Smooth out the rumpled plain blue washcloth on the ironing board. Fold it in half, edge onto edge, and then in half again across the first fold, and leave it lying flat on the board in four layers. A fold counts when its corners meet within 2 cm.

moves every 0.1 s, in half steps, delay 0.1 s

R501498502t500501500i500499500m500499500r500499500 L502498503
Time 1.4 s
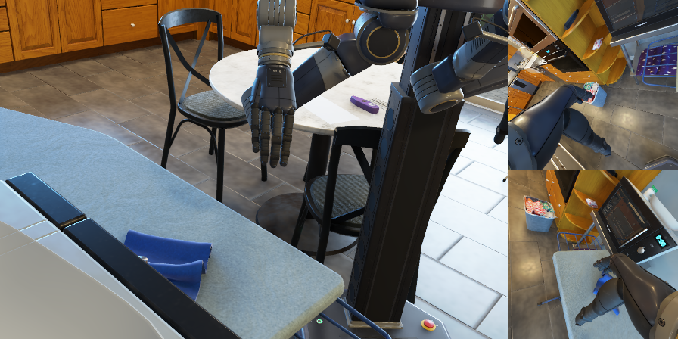C529 R518602459500600500503500400096t515488623i521606624m504606625r487607622l472604602e515613530 L612587435500600500496500600096t515512623i521394624m504394625r487393622l472396602e605589516

R488506494t500509501i500491501m500491500r500491500l500493504
R467520482500504500500t500511501i500487501m500488500r500488500l500491505
R447532472498506501500t500515501i500486501m500488500r500488500l501491504 L501500502
R435538466498506501500t500513500i500488500m500488500r500488500l501490504
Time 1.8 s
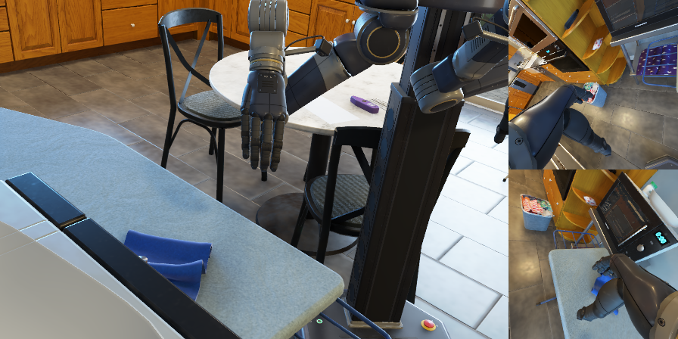C529 R511607455500600500501500400080t515499624i521593626m504595625r488595622l472596607e516614529 L612587435500600500496500600096t515512623i521394624m504394625r487393622l472396602e605589516

R430540462498506501500t500513500i500489500m500488500r500488500l500492503
R432540461498506501500t500513500i500489500m500488500r500488500l500487502
R432540461498506501500t500513500i500488500m500488500r500488500l500487500e496496491
R430540462498506501500t500510500i500488500m500488500r500488500l500490499e492492489
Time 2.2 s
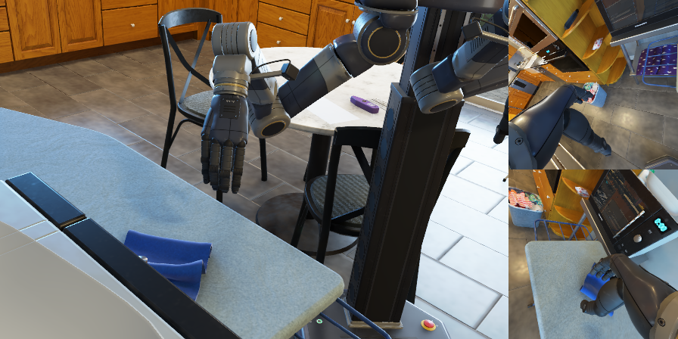C529 R495616446501600500497500400049t515515624i521578626m504580625r488580622l473581610e515615526 L612587435500600500496500600096t515512623i521394624m504394625r487393622l472396602e605589516

R431538464497506502500t500509500i500487500m500488500r500488500l500491499e491492484
R434538464497506502500t500509500i500487500m500488500r500488500l500488500
R446536470498506501500t500509500i500494500m500489500r500489500l500488500
R463532480498504501500t500509500i500495500m500495500r500494500l500495500
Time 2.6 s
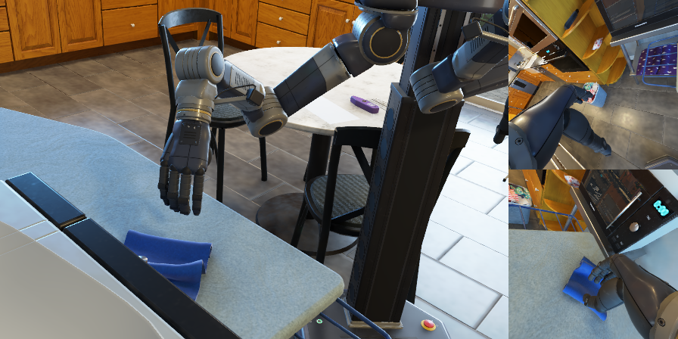C529 R481625438501600499492499400023t515526625i521564626m504565626r487565622l472567609e514613522 L612587435500600500496500600096t515512623i521394624m504394625r487393622l472396602e605589516

R475528486t500504500m500496500r500497500l500497500
R483526490t500499500m500499500r500499500
R485524493t500504498i500496498m500497499l500498500
R488526494t500502500i500499500m500499500
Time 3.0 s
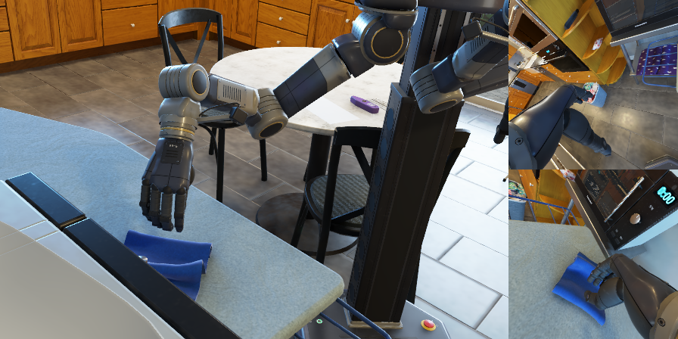C529 R476632435500600499491499400016t515530624i521561625m504562625r488562622l472564609e514613520 L612587435500600500496500600096t515512623i521394624m504394625r487393622l472396602e605589516

R488528494
R489528495i500502501
R492528496
R492526496
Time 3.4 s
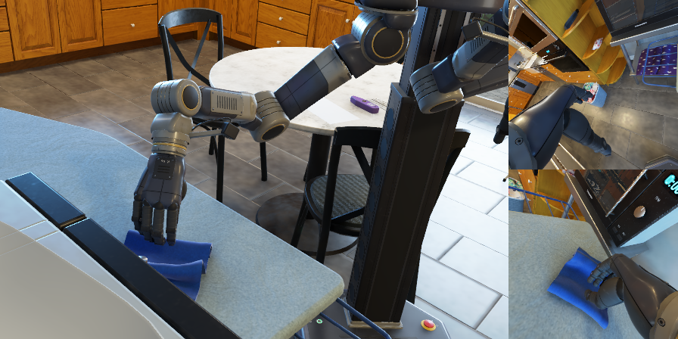C529 R473639434500600499492499400014t515532625i521561626m504561626r488562622l472564609e515614519 L612587435500600500496500600096t515512623i521394624m504394625r487393622l472396602e605589516

R493518498
hold
hold
hold
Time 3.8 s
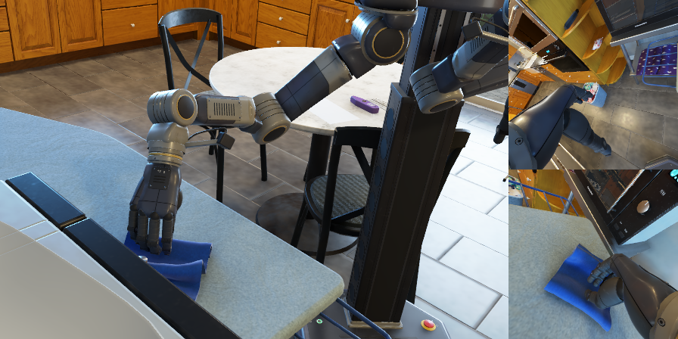C529 R472641433500600498491499400014t515532625i521561626m504561626r488562622l472564609e515615518 L612587435500600500496500600096t515512623i521394624m504394625r487393622l472396602e605589516

R502498503
hold
R504496505
hold
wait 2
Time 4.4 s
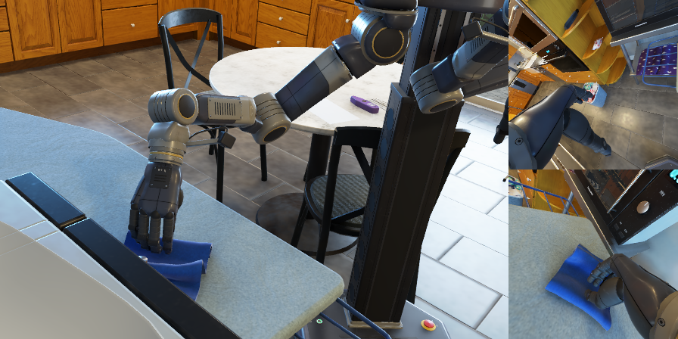C529 R472641434500600499491499400014t515532625i521561626m504561626r488562622l472564609e515615519 L612587435500600500496500600096t515512623i521394624m504394625r487393622l472396602e605589516

R502500499
R500504497
R499506496
R500506497
R502506499
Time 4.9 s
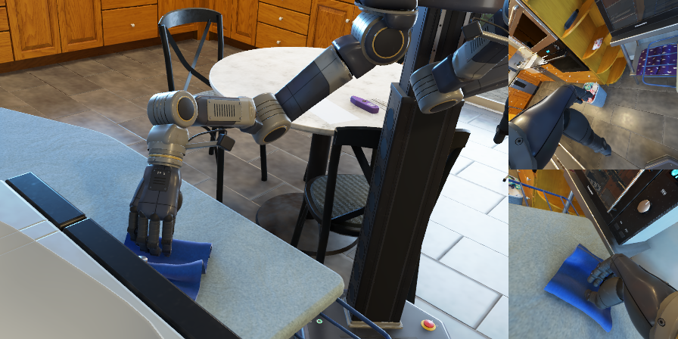C529 R472642433500600499491499400014t515532625i521561626m504561626r488562622l472564609e515615518 L612587435500600500496500600096t515512623i521394624m504394625r487393622l472396602e605589516

R503508500
R501510502e499500506
R501510502
R501508504
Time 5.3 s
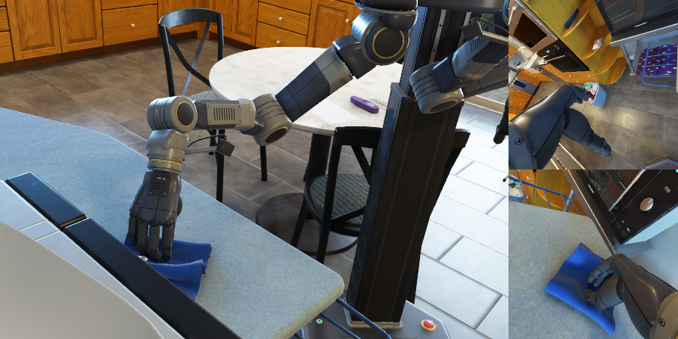C529 R472645432500600499491499400014t515532625i521561626m504561626r488562622l472564609e516615519 L612587435500600500496500600096t515512623i521394624m504394625r487393622l472396602e605589516

R504508502
R501510502
R501514502
R501496502t500499500
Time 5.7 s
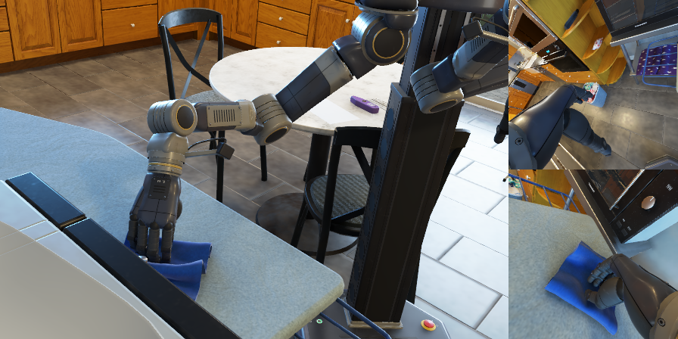C529 R472646432500600498491498400013t515534624i521561626m504561626r488562622l472564609e516616518 L612587435500600500496500600096t515512623i521394624m504394625r487393622l472396602e605589516

hold
Rt500497501
R504498502t500499500
hold
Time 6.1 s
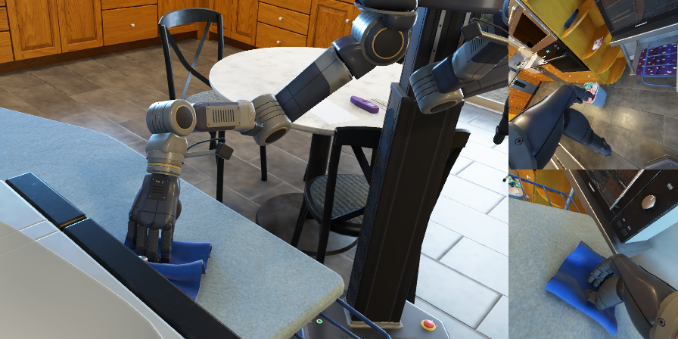C529 R472646432500600499491499400014t515532624i521561626m504561625r488562622l472564609e516616518 L612587435500600500496500600096t515512623i521394624m504394625r487393622l472396602e605589516

hold
R503500483t500499500
R504500465
R505498456
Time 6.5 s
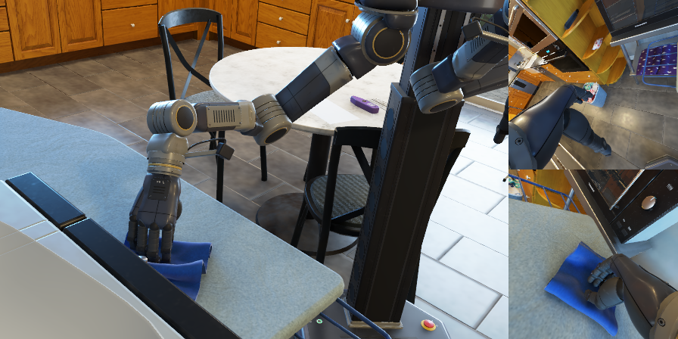C529 R472646430500600499492499400015t515532624i521561626m504561625r488562622l472564609e515614516 L612587435500600500496500600096t515512623i521394624m504394625r487393622l472396602e605589516

R505498456
R504498458m500501500
R505498459
R506498464
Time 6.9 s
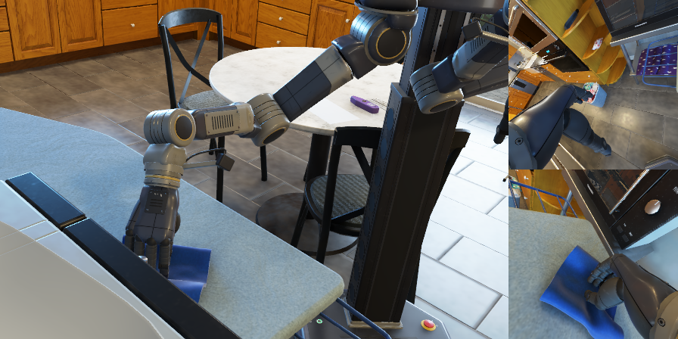C529 R472646420500600499492499400015t515531624i521561626m504561625r488562622l472564609e513611508 L612587435500600500496500600096t515512623i521394624m504394625r487393622l472396602e605589516

R504498472t500501500
R502498486
Ri500501499
hold
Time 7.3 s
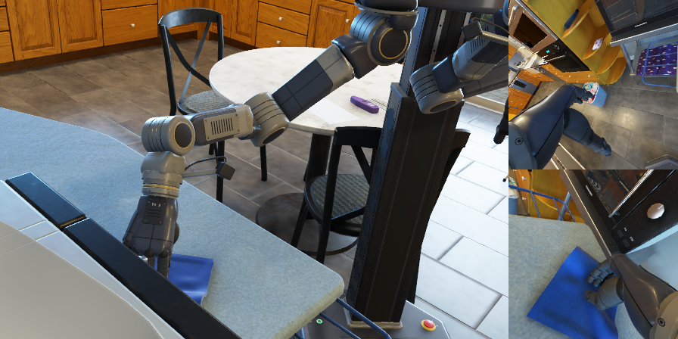C529 R473646414500600499491499400014t515532624i521561625m504561625r488562622l472564609e513610505 L612587435500600500496500600096t515512623i521394624m504394625r487393622l472396602e605589516

hold
R502480503t500496500i500505500m500506500r500505500l500505500
R504462509t500490500i500509501m500511500r500509500l500509500
R504466532500502500500t500491500m500509500e493498525
R501482556500504500500t500495500m500504500e499510543
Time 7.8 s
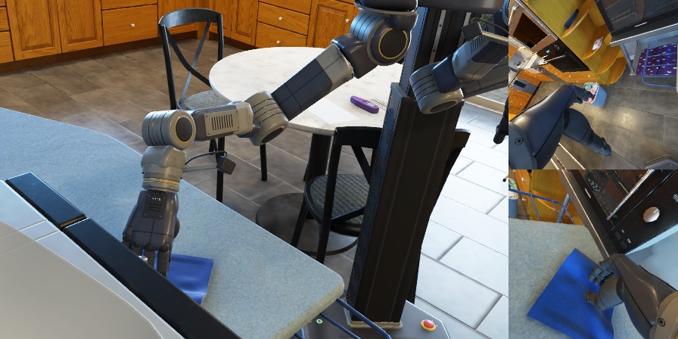C529 R473641416500600498491498400027t515526624i521568625m504569625r488568622l472570609e512609508 L612587435500600500496500600096t515512623i521394624m504394625r487393622l472396602e605589516

R502494573502504499500
R501498579
R501502569503502500500
R501506552
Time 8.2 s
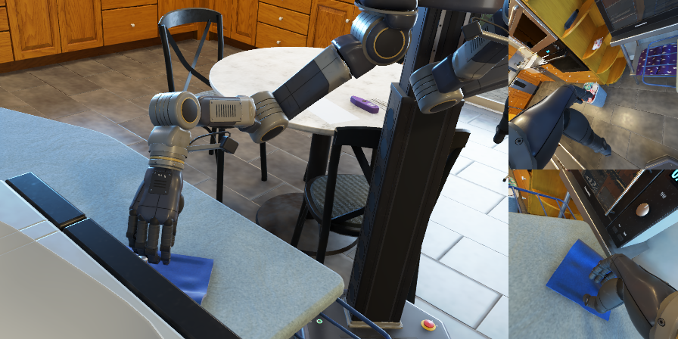C529 R473640431500600499489499401032t515523624i521570626m504571625r488571622l472573609e515615519 L612587435500600500496500600096t515512623i521394624m504394625r487393622l472396602e605589516

R503512530
R502518513
R502522506500502500500
R500522507
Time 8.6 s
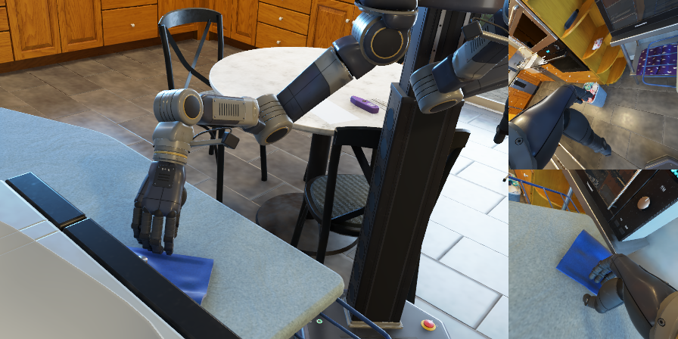C529 R473644437500600500488500401032t515523624i521570626m504571625r488571622l472573609e518618521 L612587435500600500496500600096t515512623i521394624m504394625r487393622l472396602e605589516

R502512526500498500500
R502502550
R503500562500498500500
R502500563i500498500e524520519
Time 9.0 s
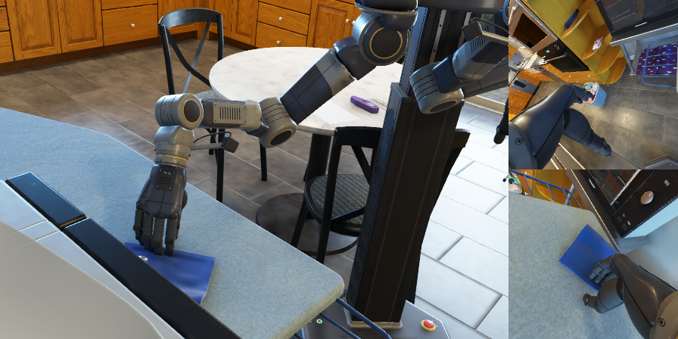C529 R473646444499600500489500401033t515523624i521572626m504571625r488571622l472573609e521621526 L612587435500600500496500600096t515512623i521394624m504394625r487393622l472396602e605589516

R502500563502498499500e531524505
R502500563502496499500m500499500e532524496
R502500563i500498499e531522495
R502500563500498500500e527520493
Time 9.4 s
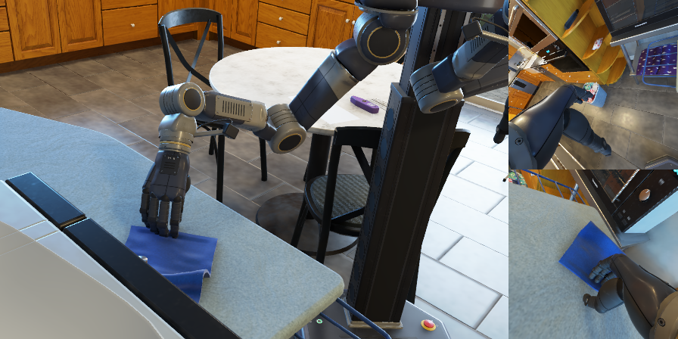C529 R473646458500600499490499400033t515523624i521571626m504571625r488571622l472573609e529626527 L612587435500600500496500600096t515512623i521394624m504394625r487393622l472396602e605589516

R502500563500498500500e525518489
R502500560502496499500e519514489
R502498553e513508491
R502498543e510506490
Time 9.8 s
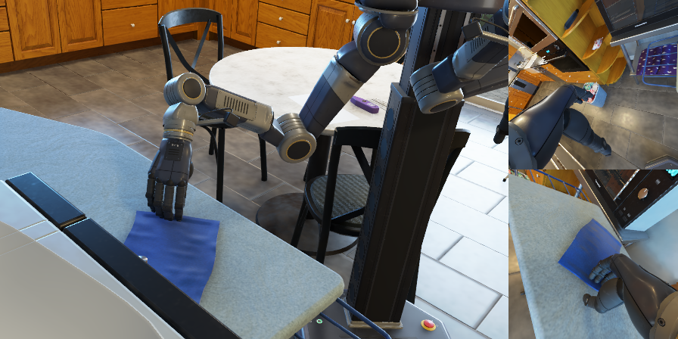C529 R473646471500600499493499400032t515523624i521570625m504571625r488571622l472573609e534630525 L612587435500600500496500600096t515512623i521394624m504394625r487393622l472396602e605589516

R502500523m500499500
hold
hold
R501478502
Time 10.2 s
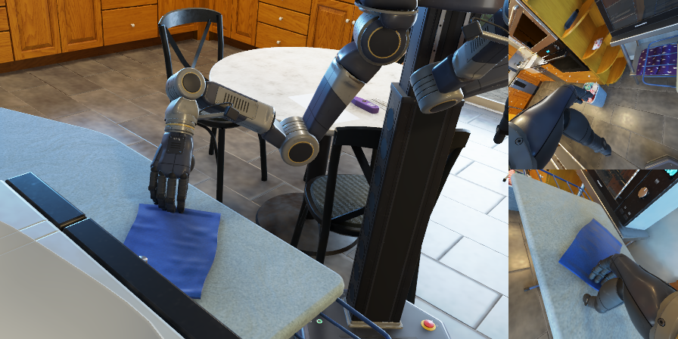C529 R473646475500600500493500400032t515523624i521570625m504570625r488571622l472573609e535630524 L612587435500600500496500600096t515512623i521394624m504394625r487393622l472396602e605589516

R500458497i500500501
R501458477
R501472454m500501500
R501484430
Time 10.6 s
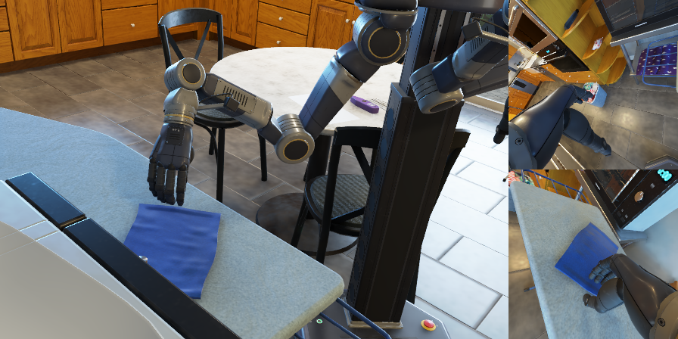C529 R473639471500600500493500400032t515523624i521570626m504570625r488571622l472573609e530627522 L612587435500600500496500600096t515512623i521394624m504394625r487393622l472396602e605589516

R500494413
R499498404
R499498401498502501500
R499496401
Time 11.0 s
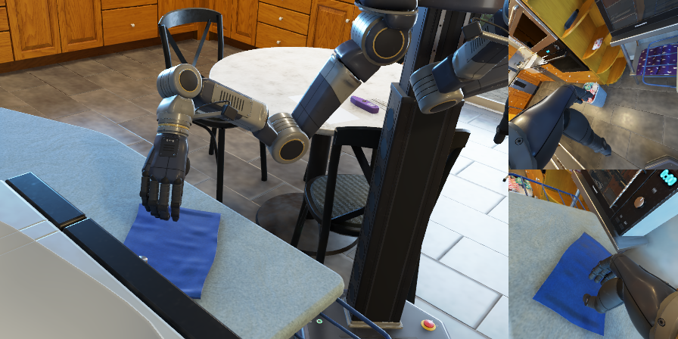C529 R472638451501600500493500400032t515523624i521570626m504571625r488571622l472573609e525624513 L612587435500600500496500600096t515512623i521394624m504394625r487393622l472396602e605589516

R501496403
R499496401e475468456
R498498402500502503500
R498496410
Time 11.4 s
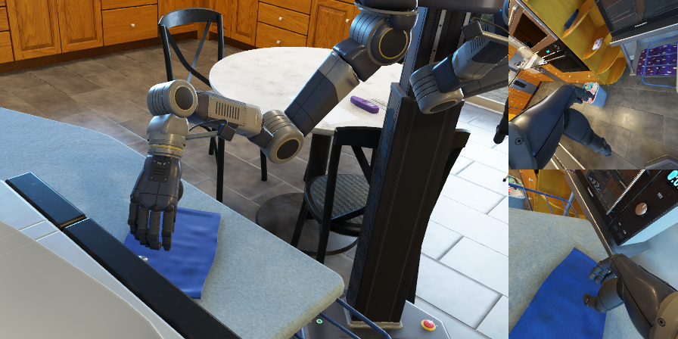C529 R472638429500600500492500400032t515523624i521570626m504571625r488571622l472573609e520617502 L612587435500600500496500600096t515512623i521394624m504394625r487393622l472396602e605589516

R501498420498502501500
R502502442
R501506464
R501504484
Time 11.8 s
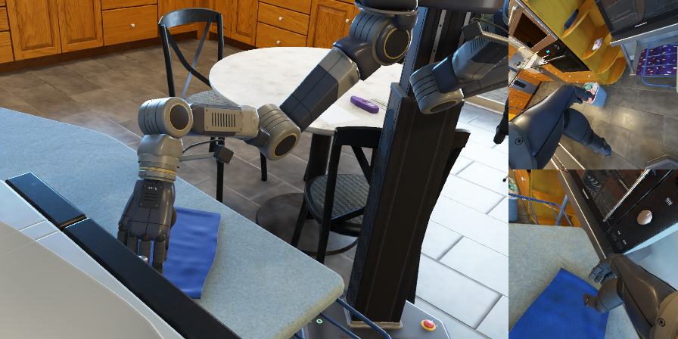C529 R472639413500600501491501400032t515523624i521570626m504571625r488571622l472573609e518611494 L612587435500600500496500600096t515512623i521394624m504394625r487393622l472396602e605589516

hold
hold
hold
R502512503
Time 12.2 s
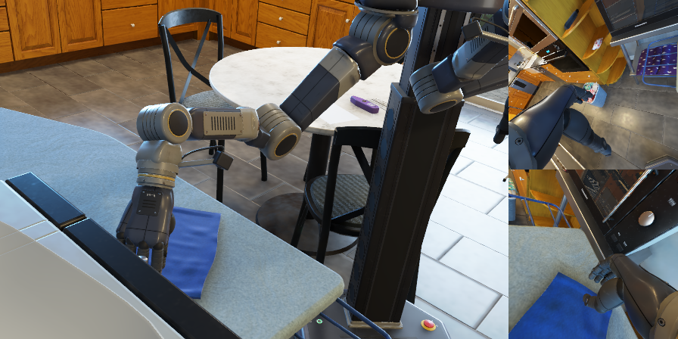C529 R472639411500600500491500400032t515523624i521570626m504571625r488571622l472573609e518611494 L612587435500600500496500600096t515512623i521394624m504394625r487393622l472396602e605589516

R502524503
R502526503
R502520503
R502516503
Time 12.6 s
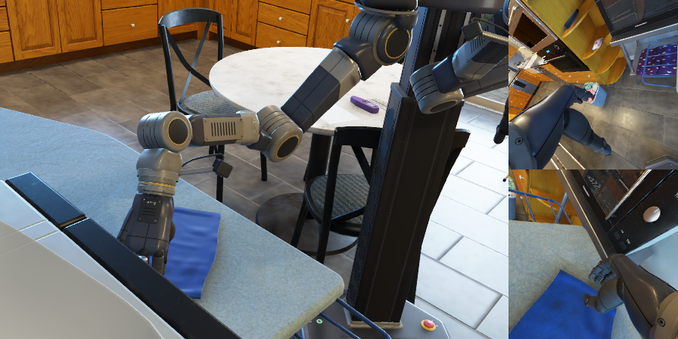C529 R472644411500600500491500400032t515523624i521570626m504571625r488571622l472573609e520613494 L612587435500600500496500600096t515512623i521394624m504394625r487393622l472396602e605589516

R502512503
R504506502
hold
hold
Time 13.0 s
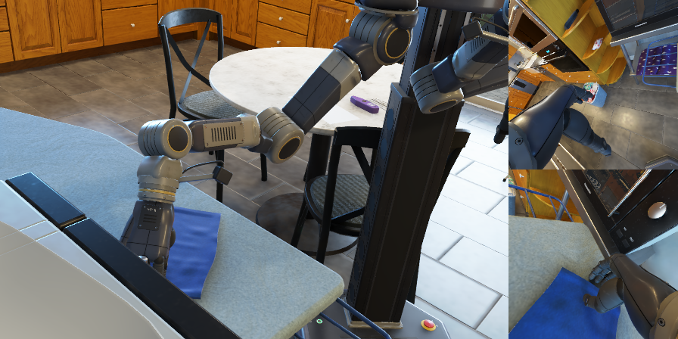C529 R472646412500600500491500400032t514524624i521570626m504571625r488571622l472573609e520613494 L612587435500600500496500600096t515512623i521394624m504394625r487393622l472396602e605589516

R501504502
Rt501504500i500494499m500496500r500495500l500496500
Ri500493499m500495500r500494500l500495500
Rt500505500m500495500l500495500
Rt500505500i500496500m500495500r500494500l500495500
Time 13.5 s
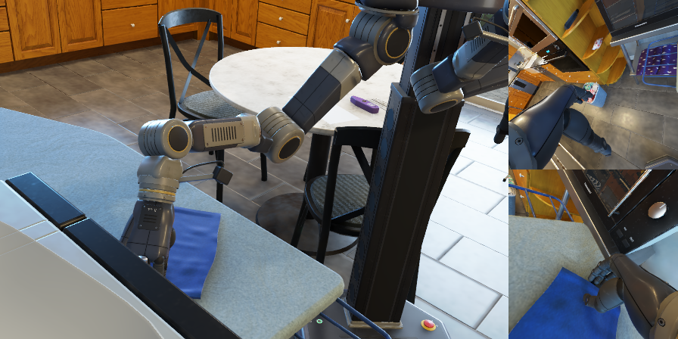C529 R472646412500600500491500400026t515524625i521564625m504566625r488566622l472568609e520613494 L612587435500600500496500600096t515512623i521394624m504394625r487393622l472396602e605589516

Rt500506500i500496500m500495500r500494500l500495500
Rt500501500m500495500r500494500l500495500
Ri500496500m500495500r500494500l501495500
Ri500496500m500495500r500494500l501495500
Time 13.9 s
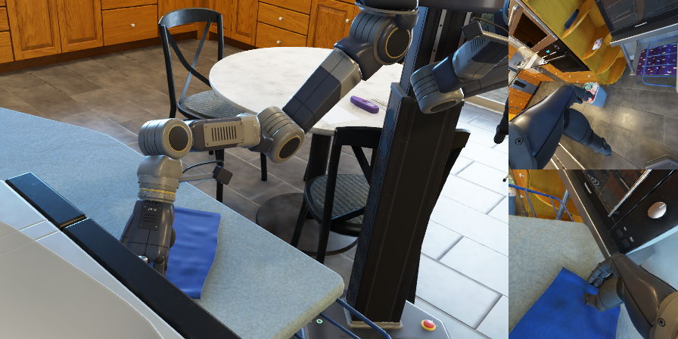C529 R472646412500600500491500400021t515525625i521560625m504560625r487559622l472562609e520613494 L612587435500600500496500600096t515512623i521394624m504394625r487393622l472396602e605589516

Ri500496500m500495500r500494500l500495500
Ri500496500m500495500r500494500l500495500
Ri500496500m500495500r500494500l500495500
Ri500495500m500495499r500494499l500495500
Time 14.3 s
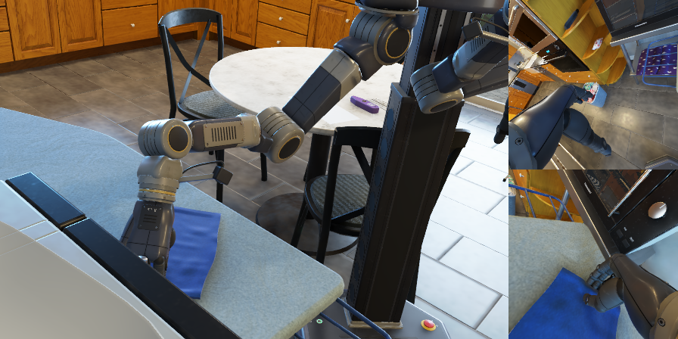C529 R472646412500600500491500400016t515524625i521555625m504554626r487551622l472556609e520613494 L612587435500600500496500600096t515512623i521394624m504394625r487393622l472396602e605589516

Ri500495500m500494500l500495500
Ri500495500m500495500l500495500
Ri500495499m500495500r500499500
Rt501511498m500499499
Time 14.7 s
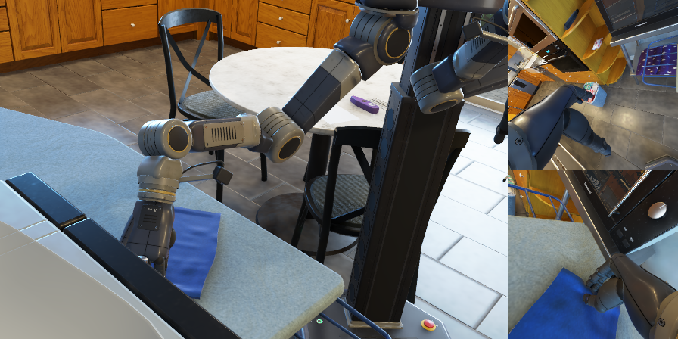C529 R472646411500600500491500400010t515524625i521549625m504548626r487547621l472550609e520613494 L612587435500600500496500600096t515512623i521394624m504394625r487393622l472396602e605589516

Rt502521495i499493497m500497498
Rt503529492i499490496m501496497
R501502502t503528491i498489495m501495497
R502488506i499490495m501494497
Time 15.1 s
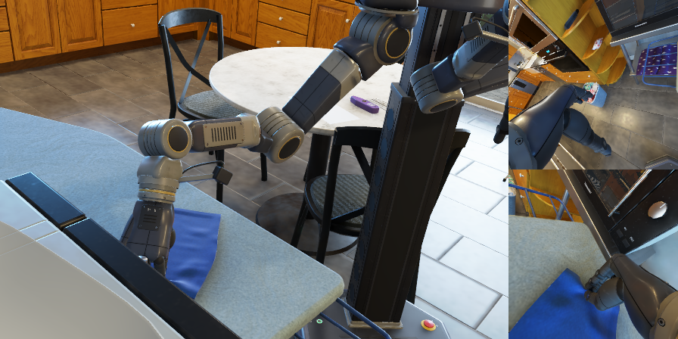C529 R472646412500600500491500400001t515531624i521546624m505548625r487547621l472549609e520613494 L612587435500600500496500600096t515512623i521394624m504394625r487393622l472396602e605589516

R503472510t502525491m500493497
R502460513
R503456515t501522492m500493497
R504458522t501522492
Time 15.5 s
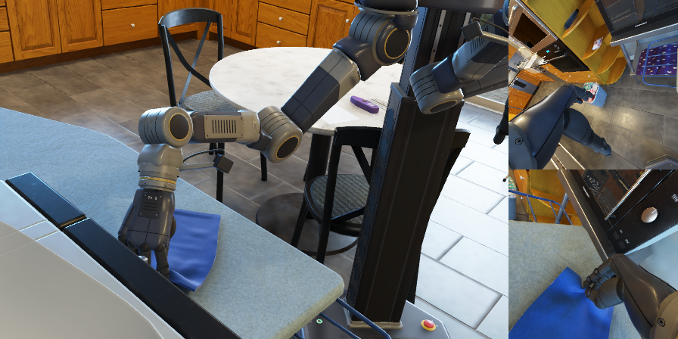C529 R472639414500600500491500400000t516535623i526547624m504547625r487547621l472549609e519613495 L612587435500600500496500600096t515512623i521394624m504394625r487393622l472396602e605589516

R504460529
R507458540t501522492
R507458550
R507460557499500498500e494508532
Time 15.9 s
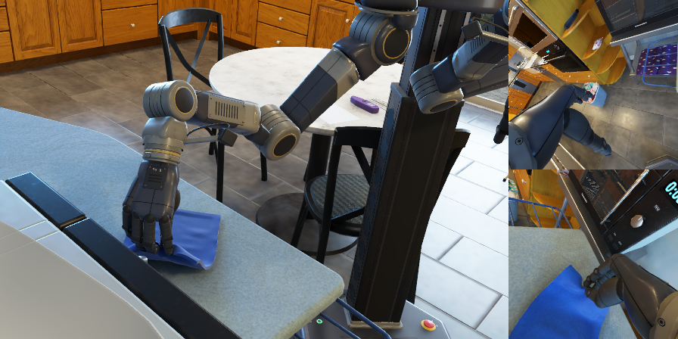C529 R473630422499600500491500400000t517536624i526547625m503547626r487547621l472549609e518614499 L612587435500600500496500600096t515512623i521394624m504394625r487393622l472396602e605589516

R507466564497500500500
R509478570494500499500
R509486570493500500500
R508490558493498500500
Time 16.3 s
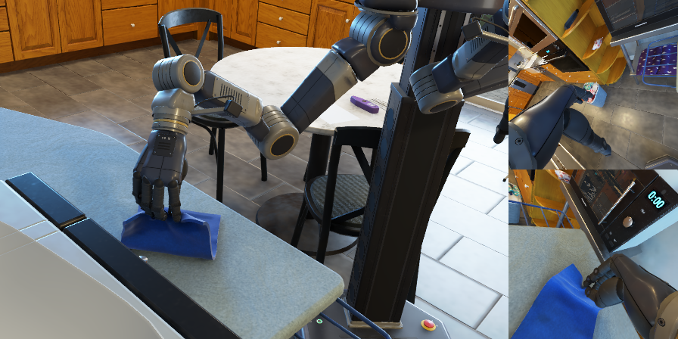C529 R474625437499600495490495401000t517536624i526548625m503547626r487547621l472549609e520619507 L612587435500600500496500600096t515512623i521394624m504394625r487393622l472396602e605589516

R506494542496498501500
R504496522497500500500
R500498507
hold
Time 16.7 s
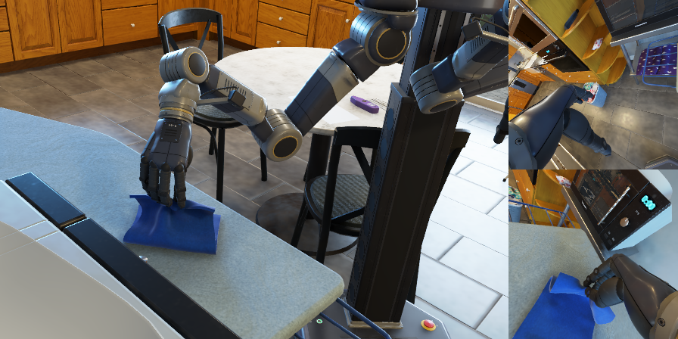C529 R474624442499600493491493401000t517536624i526548625m503547626r487547621l472549609e522621510 L612587435500600500496500600096t515512623i521394624m504394625r487393622l472396602e605589516

hold
hold
hold
R507502530493500500500
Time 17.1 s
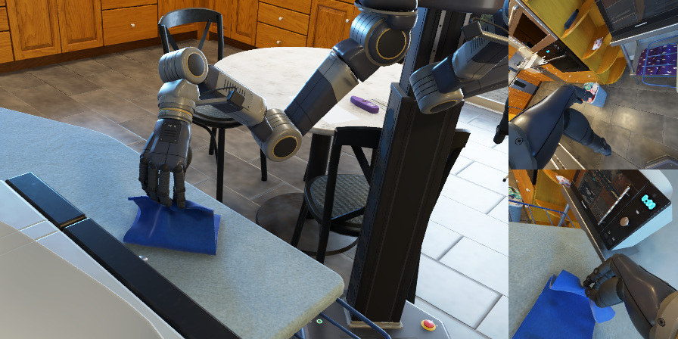C529 R474625442499600493491493401000t517536624i526548625m503547626r487547621l472549609e522621510 L612587435500600500496500600096t515512623i521394624m504394625r487393622l472396602e605589516

R513510558484500502500
R514518569480502503500
R512526571478502501500
R509536563477500502500
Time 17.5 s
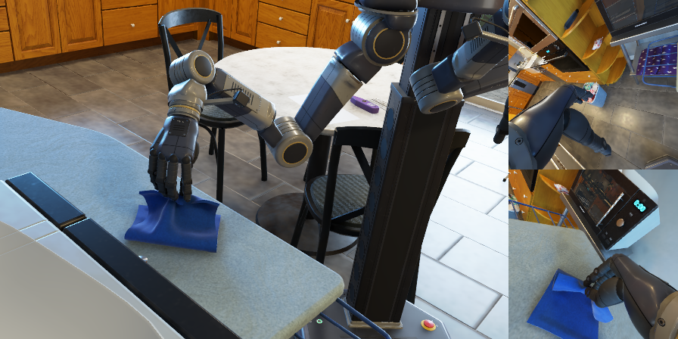C529 R477629455498598479490479403000t517536624i526548625m503547626r487547621l472549609e533629518 L612587435500600500496500600096t515512623i521394624m504394625r487393622l472396602e605589516

R507542550480498503500
R504540536481500501500
R503538525481500501500
R504536519486500501500
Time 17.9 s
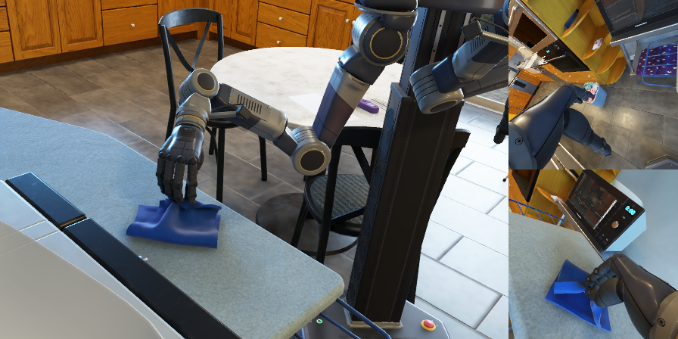C529 R477639463496593462491462408000t517537624i527548625m503547626r487547621l472549609e544635521 L612587435500600500496500600096t515512623i521394624m504394625r487393622l472396602e605589516

R502534516488500501500e528508494
R503526518493500500500
R504516519
R503508515498500501500
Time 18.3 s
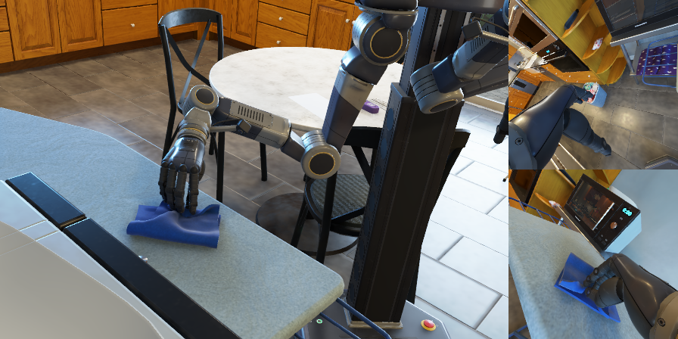C529 R478644467496591458491458410000t517537624i527548625m503547626r487547622l472549609e549636520 L612587435500600500496500600096t515512623i521394624m504394625r487393622l472396602e605589516

hold
hold
hold
R501488494
R502478489
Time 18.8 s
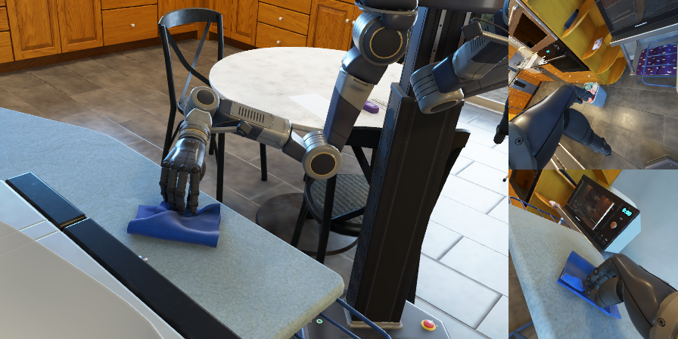C529 R478644467495590458491457410000t517537624i527548625m503547626r487547622l472549609e549636520 L612587435500600500496500600096t515512623i521394624m504394625r487393622l472396602e605589516

R502486486
R503500488
R504510495
R504514505
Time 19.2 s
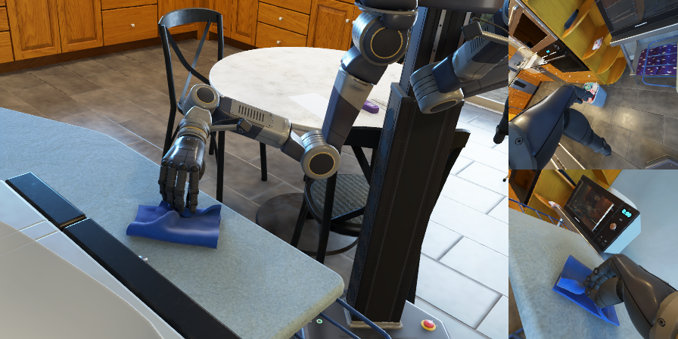C529 R478642464495591458491458410000t517537624i527548625m503547626r487547622l472549609e548636520 L612587435500600500496500600096t515512623i521394624m504394625r487393622l472396602e605589516

R502508506
hold
hold
R498478491506500498500
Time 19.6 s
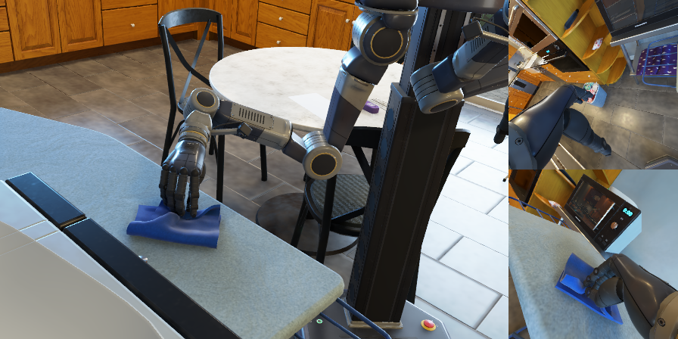C529 R478644464495590458491457410000t517537624i527548625m503547626r487547622l472549609e549636520 L612587435500600500496500600096t515512623i521394624m504394625r487393622l472396602e605589516

R496456478513500498500
R496446468517500500500
R497448462519500499500
R498454467519500499500
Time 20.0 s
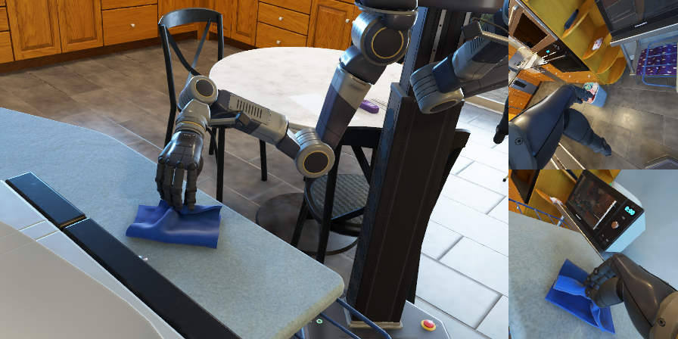C529 R477635459497595468491467406000t517537624i527548625m503547626r487547622l472549609e540633517 L612587435500600500496500600096t515512623i521394624m504394625r487393622l472396602e605589516

R500468480513500498500
R503498508500500500500
R505526531487500502500
R505536534480500503500
